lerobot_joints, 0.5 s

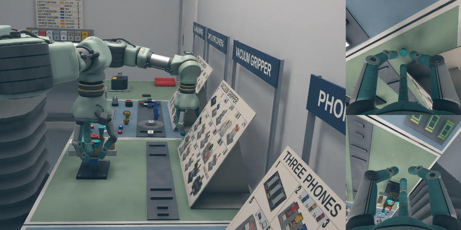R joints 104 47 -99 129 -114 103 55, 383 -195 156, 0 0 -100, -99 11 0, 25, tips 0 -21 146, 18 11 147, -18 10 147. L joints 88 22 -100 39 -112 97 -9, 667 279 56, 0 0 -100, 100 8 0, 31, tips 0 24 147, 20 -11 147, -20 -12 146. Torso joints 380. Base. Camera 504 -1087 523, 8 96 -28, 100 -7 4
{"right_j1.pos": 103.7, "right_j2.pos": 47.0, "right_j3.pos": -99.0, "right_j4.pos": 128.9, "right_j5.pos": -114.1, "right_j6.pos": 102.6, "right_j7.pos": 55.1, "right_grip.pos": 18, "right_thumb_x.pos": 0.0, "right_thumb_y.pos": -20.9, "right_thumb_z.pos": 146.3, "right_index_x.pos": 17.9, "right_index_y.pos": 10.6, "right_index_z.pos": 146.8, "right_middle_x.pos": -17.8, "right_middle_y.pos": 10.3, "right_middle_z.pos": 146.7, "left_j1.pos": 87.6, "left_j2.pos": 22.1, "left_j3.pos": -100.3, "left_j4.pos": 38.7, "left_j5.pos": -112.5, "left_j6.pos": 97.3, "left_j7.pos": -8.5, "left_grip.pos": 22, "left_thumb_x.pos": 0.0, "left_thumb_y.pos": 23.6, "left_thumb_z.pos": 146.7, "left_index_x.pos": 20.2, "left_index_y.pos": -11.3, "left_index_z.pos": 147.0, "left_middle_x.pos": -20.4, "left_middle_y.pos": -11.7, "left_middle_z.pos": 146.5, "t1.pos": 380.4, "forward.pos": 0.0, "left.pos": 0.0, "turn_left.pos": 0.0}

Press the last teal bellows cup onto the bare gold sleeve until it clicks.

{"right_j1.pos": 104.7, "right_j2.pos": 56.7, "right_j3.pos": -101.8, "right_j4.pos": 128.4, "right_j5.pos": -115.9, "right_j6.pos": 103.5, "right_j7.pos": 48.2, "right_grip.pos": 18, "right_thumb_x.pos": 0.0, "right_thumb_y.pos": -20.3, "right_thumb_z.pos": 146.3, "right_index_x.pos": 17.6, "right_index_y.pos": 10.5, "right_index_z.pos": 146.4, "right_middle_x.pos": -18.3, "right_middle_y.pos": 9.9, "right_middle_z.pos": 147.0, "left_j1.pos": 87.5, "left_j2.pos": 22.2, "left_j3.pos": -100.3, "left_j4.pos": 38.9, "left_j5.pos": -112.5, "left_j6.pos": 97.2, "left_j7.pos": -8.5, "left_grip.pos": 22, "left_thumb_x.pos": 0.0, "left_thumb_y.pos": 23.1, "left_thumb_z.pos": 146.7, "left_index_x.pos": 19.8, "left_index_y.pos": -11.3, "left_index_z.pos": 147.0, "left_middle_x.pos": -20.5, "left_middle_y.pos": -11.6, "left_middle_z.pos": 146.4, "t1.pos": 380.4, "forward.pos": 0.2, "left.pos": 0.0, "turn_left.pos": 0.0}
